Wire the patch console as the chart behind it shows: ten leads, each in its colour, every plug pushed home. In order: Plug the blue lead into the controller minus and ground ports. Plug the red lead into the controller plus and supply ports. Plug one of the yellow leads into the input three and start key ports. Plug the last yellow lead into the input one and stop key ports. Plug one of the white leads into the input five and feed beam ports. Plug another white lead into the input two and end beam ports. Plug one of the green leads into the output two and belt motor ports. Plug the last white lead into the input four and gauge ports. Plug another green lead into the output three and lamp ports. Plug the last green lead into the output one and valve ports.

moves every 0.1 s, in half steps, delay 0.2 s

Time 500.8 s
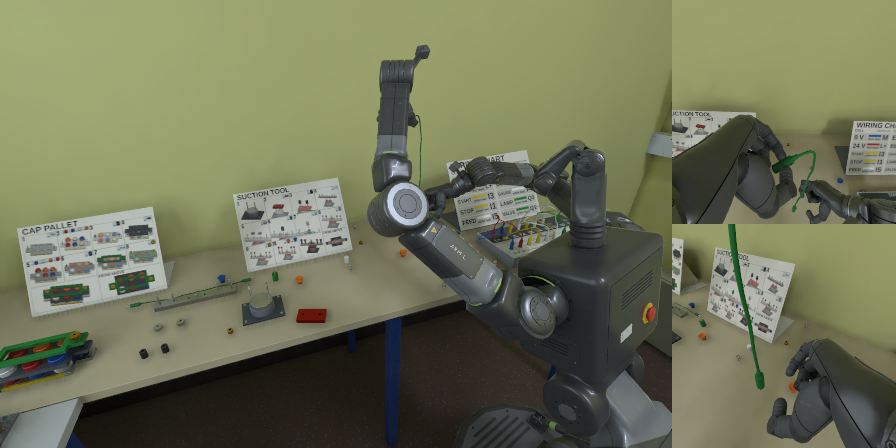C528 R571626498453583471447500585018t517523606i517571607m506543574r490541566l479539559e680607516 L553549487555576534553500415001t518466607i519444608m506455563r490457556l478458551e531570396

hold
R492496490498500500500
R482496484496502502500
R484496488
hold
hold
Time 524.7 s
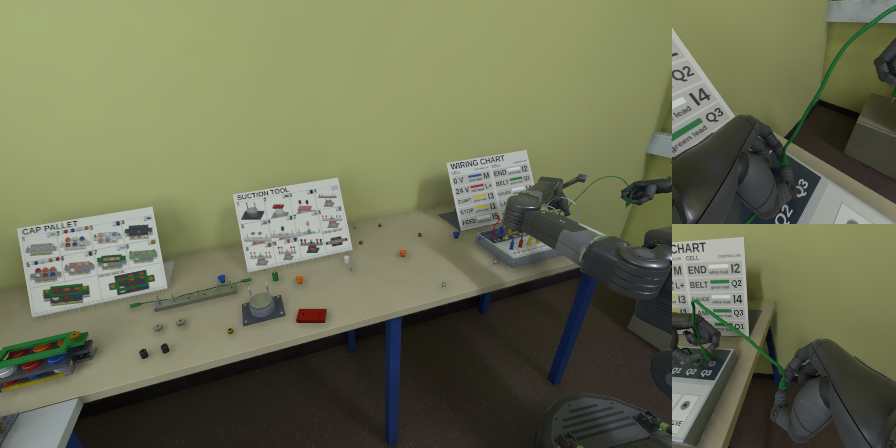C528 R783650547437577492488500599002t518534607i519556608m506545563r490543556l478542550e855626459 L732661555551585486469503405001t518466607i518444609m507455563r490457556l478458551e643621483

L500498496504500500500
L500498496506500500500
L498500496506500502500
L498504498
L500504498
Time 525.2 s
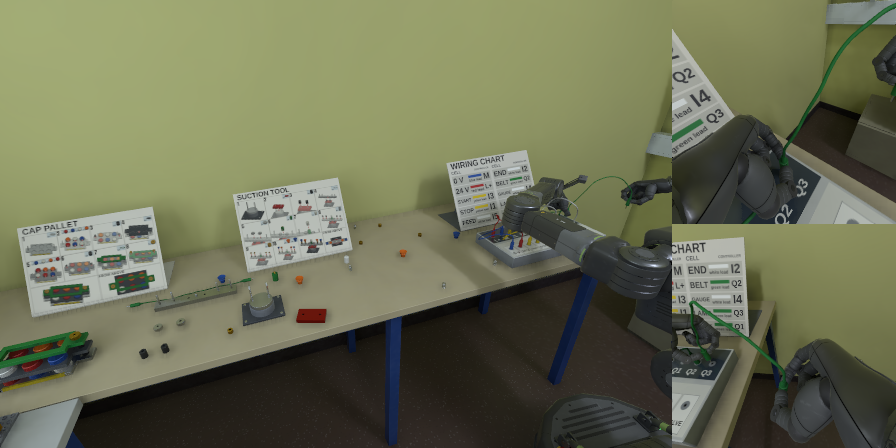C528 R783650547437577492489500599002t518534607i519556608m506545563r490543556l478542550e855626459 L732662555551585489469506405002t518466607i518444609m507455563r490457556l478458551e642621483

L500504498
L500504498
L498504498
L498502498
hold
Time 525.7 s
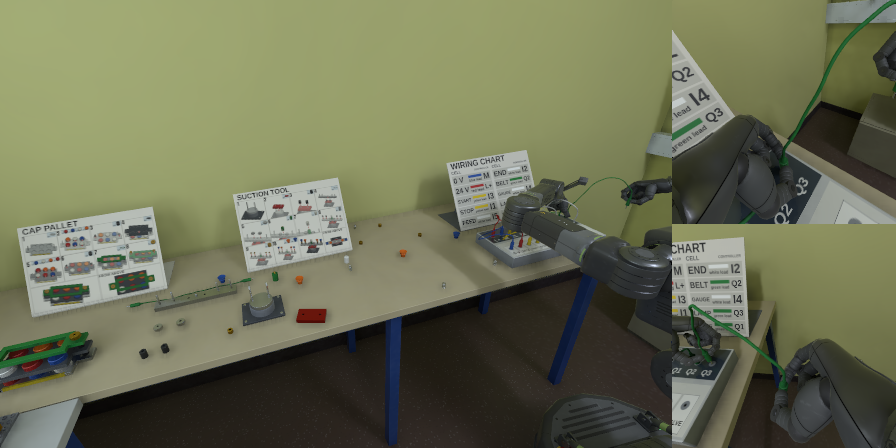C528 R783650547437577492489500599002t518534607i519556608m506545563r490543556l478542550e855626459 L732663555550586489469507405002t518466607i518444609m507455563r490457556l478458551e642621483

hold
L498500498t500491495i502510494e502496502
L498502498t500489494i502512493
L498504498
L498504498i501512493
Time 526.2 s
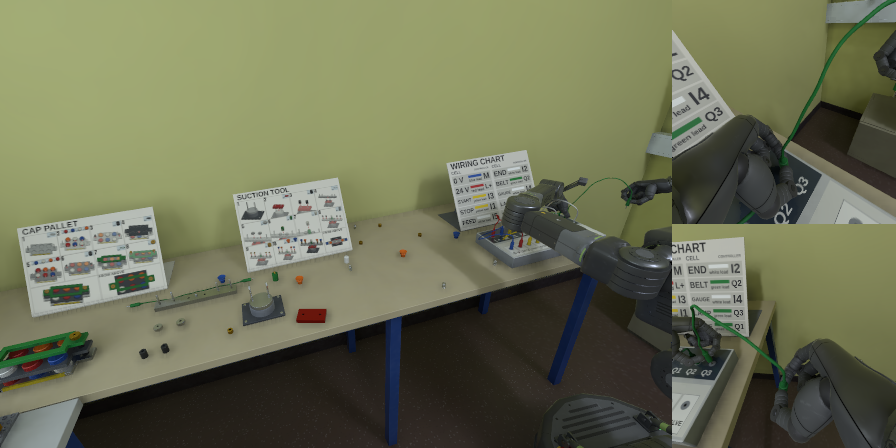C528 R783650547437577492489500599002t518534607i519556608m506545563r490543556l478542550e855626459 L732664555550586489469507405002t518466607i518444609m507455563r490457556l478458551e642621483

L500504498t501489495
L502504500
L502506500
L500508500
L498510498
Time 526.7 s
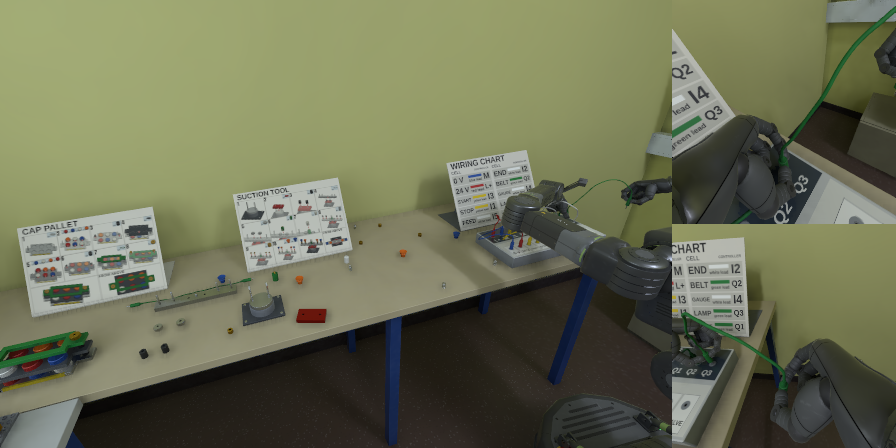C528 R783650547437577492489500599002t518534607i519556608m506545563r490543556l478542550e855626459 L732664555550586489469506405001t517466606i521445609m507455563r490457556l478458551e642621483

hold
hold
hold
L500502500t502490495r500500501l500500501
L500496500498500498500t501495497i499505495m500501505r500501502l501502502
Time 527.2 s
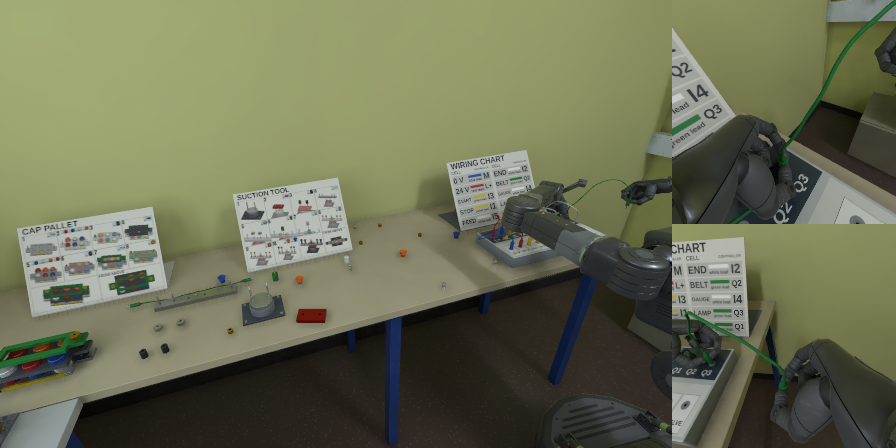C528 R783650547437577492489500599002t518534607i519556608m506545563r490543556l478542550e855627459 L732665555550586489469506405001t517466606i521445609m507455563r490457556l478458551e642622483

L500490498490502490500t501501500i498497498m500502508r500501505l500501504
Rt500505497 L498482498484502484500t501503500i497493498m500500507r500502505l500502505
L498476498i497493499m499500506l500501504
L498476496496500496500t500503500i498494500m499500504r500500502l500500502
Lt500501500i500498500m500500502r500500502l501500502
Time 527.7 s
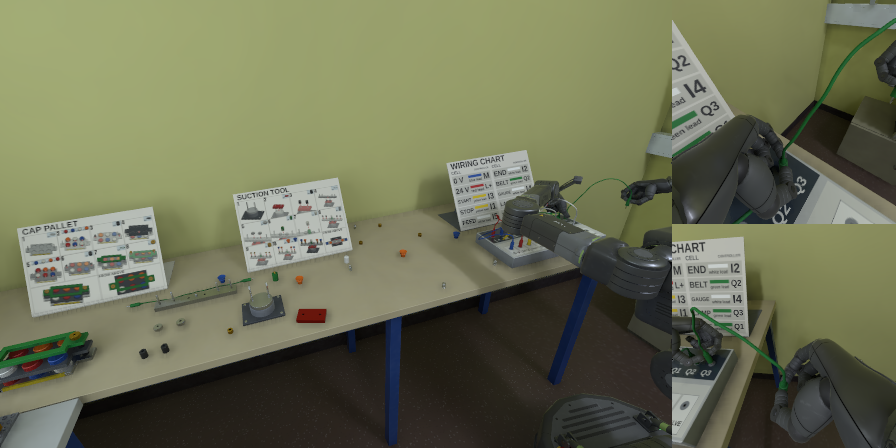C528 R783650548437577492489500599002t518534606i519556608m506545563r490543556l478542550e855627459 L732663555556581482468501405004t518468606i519440607m507456571r490459561l478460556e642624483

L498494496i500501500m500500502r500500502
R498498498 Lm500500501r500500502
Lr500500502l500500502
hold
Lt499497500i500503500r500501502
Lt500495500i501505500
L498498500
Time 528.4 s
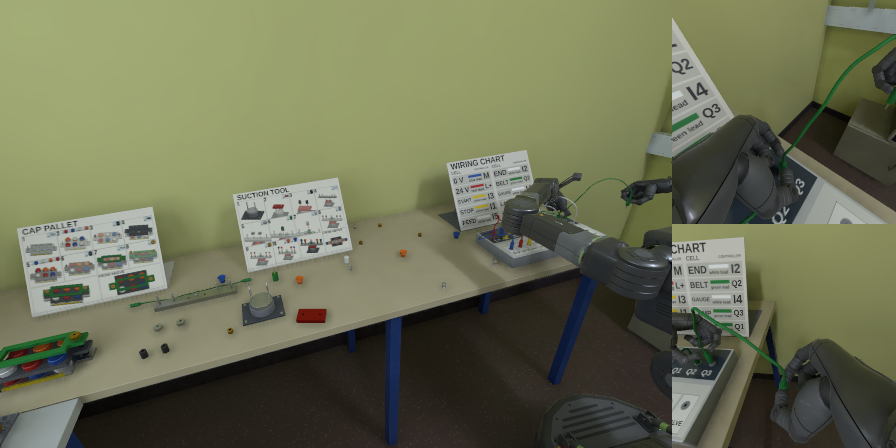C528 R783650547437577492489500599002t518534606i519556608m506545563r490543556l478542550e855626459 L732661554556581482468500405007t518469606i518437608m506457574r490459565l478461559e642624483

Li500505500
Lt500498500i500505500
L498500498i501505500
L498506498t500503500i500501500
L498510498t500498498i501505497m500500499r500500499l501500499
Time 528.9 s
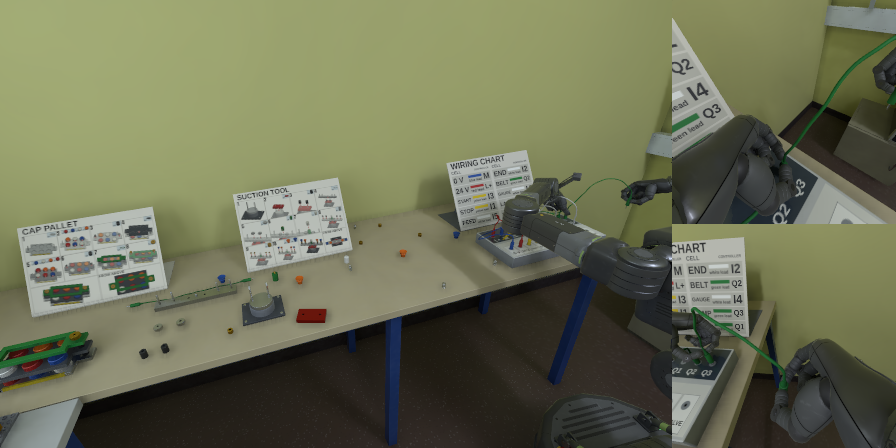C528 R783650547437577492489500599002t518534606i519556608m506545563r490543556l478542550e855626459 L732661555556581482468500405000t518464606i518443608m506457574r490460566l478461560e642624483

L500514498t500496498m500500497r500500497l501500498
L500516498l500500497
L500520496t499496499m500500497r500500497
L498524496m500500498r500499498l500500498
L498526496
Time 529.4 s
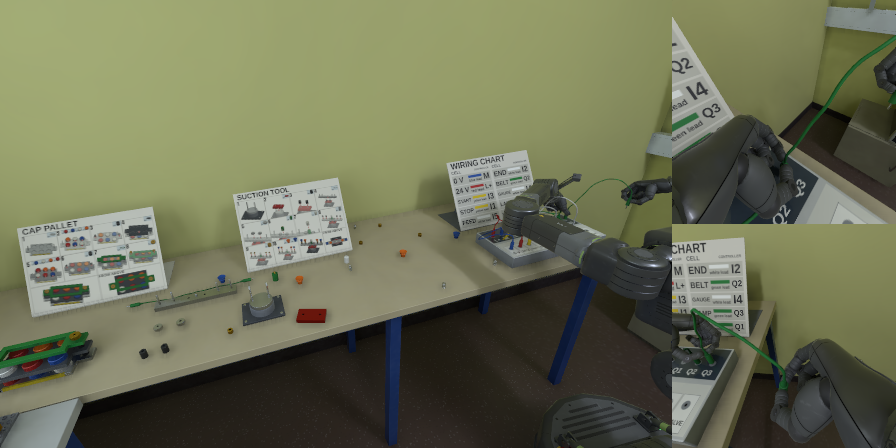C528 R783650547437577492489500599002t518534606i519556608m506545563r490543556l478542550e855626459 L732662555557580482468501405000t519465606i519445607m506457572r490460564l479461558e643625483

L498526496
L500522496
Lt498495499i501504499m500500498r500500498l500499499
hold
Lt498494498i501506498m500500497r499499498l500499498
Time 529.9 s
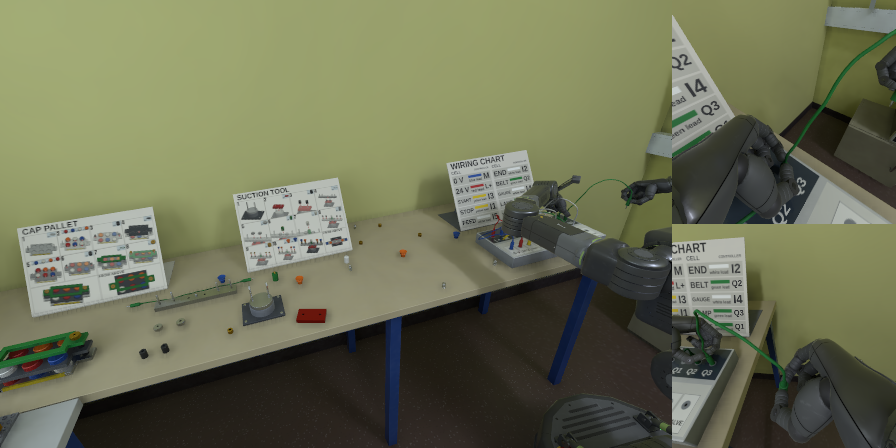C528 R783650547437577492489500599002t518534606i519556608m506545563r490543556l478542550e855627459 L732663555557580482468501405000t520465605i519446606m506457570r490459562l479461556e643626483

hold
Lt498493498r500499499
R496496498 L500518496t498496499i500502499m500500501r500500501l501500500
R494496498 L500516496t497502502i499495501m500500505r500500502l501502503
R492498496 L500512496t497506502i498489502m500500506r500502506l500501503
R492498496 L498506496t497508503i498488502m500500506l500500503e502496500
R492496496 L498500496t496509504i498490502l500500503e502494500
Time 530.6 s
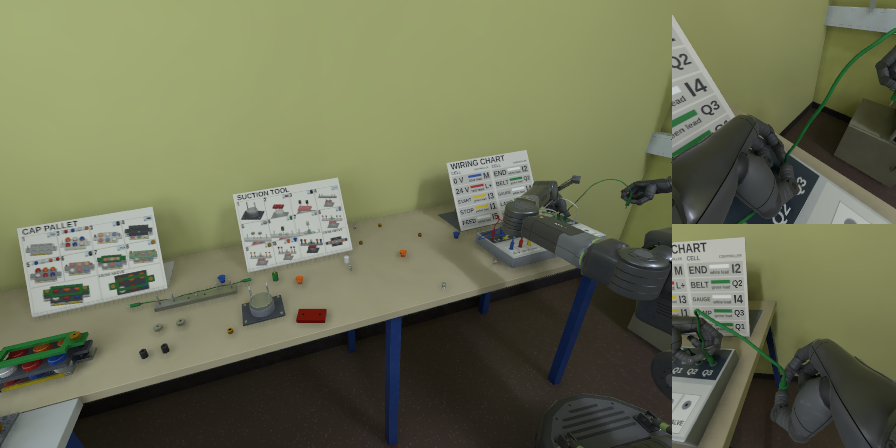C528 R783650547437577492489500599002t518534606i519556608m506545563r490543556l478542550e855627460 L732663555557580482468501405000t521465604i520445606m506457568r490458560l479460555e643626483

R490496494 L498496496t495508503i499497500r500500502l500500502e500496500
R488496492 L496488498t497505501e498498498
R490496494 L490482500t498502500i500501500l500500501e498496498
R490496494 L486480500e496494498
R490500494 L482480502t500498499e496496498
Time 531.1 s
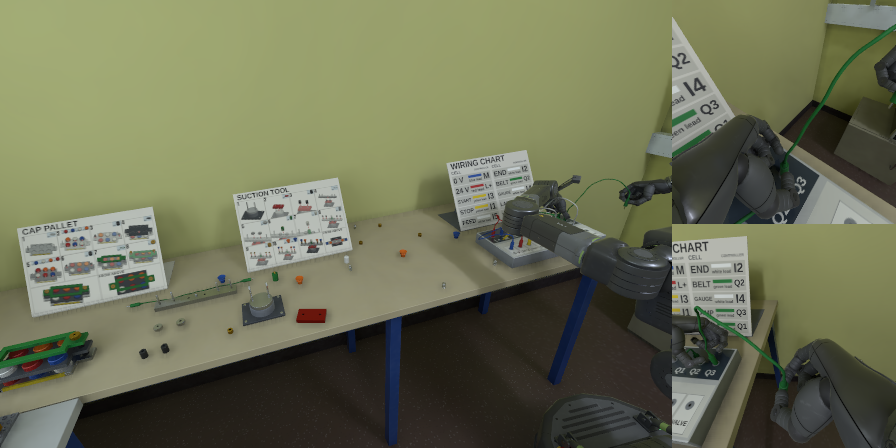C528 R780650547437577492489501599001t518534606i519556608m506545563r490543556l478542550e855627460 L732663555556581481468500405014t516474607i517433608m506457574r490460566l478460559e642625483

R490498496 L476468504t502497499e494492498
R488496494 L470454506e492484496
R472498488502500498500 L468444506t502498500e492478494
R454496482 L468434506t501498500e496474496
R436498474502500496500 L480424504t500499500e504468498
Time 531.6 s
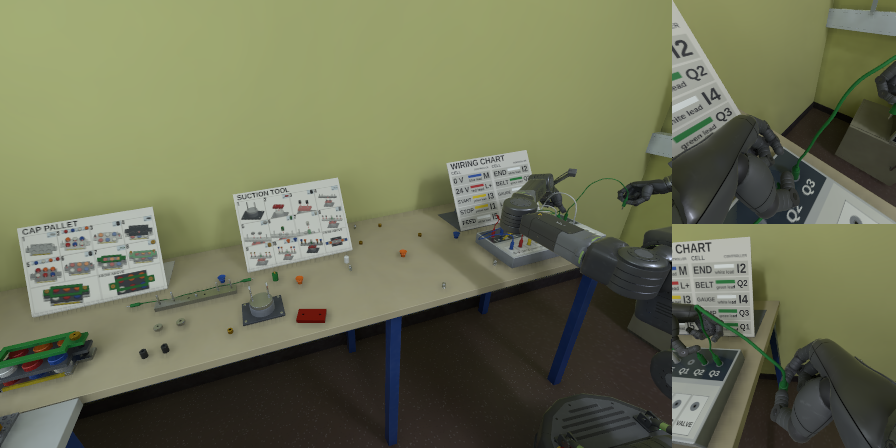C528 R778650546437577492489500599001t518534606i519556608m506545563r490543556l478542550e855627460 L727656556556581482468500405012t517473607i517434608m506457574r490460566l478461560e640622482

R424498471502500494500e484498530 L490416500e508462500
R416498469504500494500 L494410494e508456496
R416496469504500494500 L490416484500498498500
R414496469502500494500 L476426466500492498500
R416498469502500494500 L462446450500486498500
